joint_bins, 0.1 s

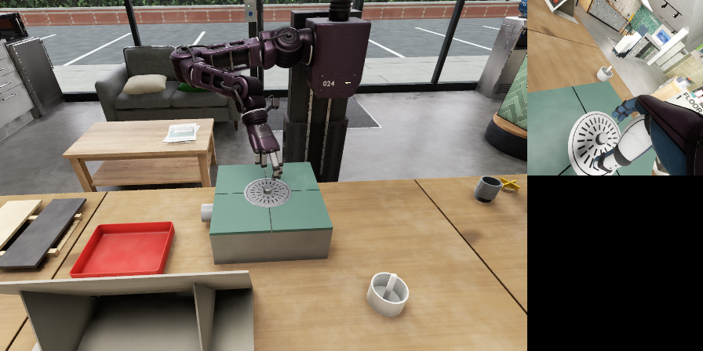R joints 51 83 -58 129 65 -55 30, 417 -253 164, 0 0 -100, 93 37 0, 65, tips 13 0 105, 19 77 106, 5 79 105, -8 34 55, -18 33 50. Torso joints 732. Base. Camera 1027 -313 567, -82 6 -57, 8 100 -1

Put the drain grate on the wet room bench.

126 126 127 125 126 130 127 179 128 132 128 128 125 128 128 125 128 128 128 128 128 128 128 128 128 128 128
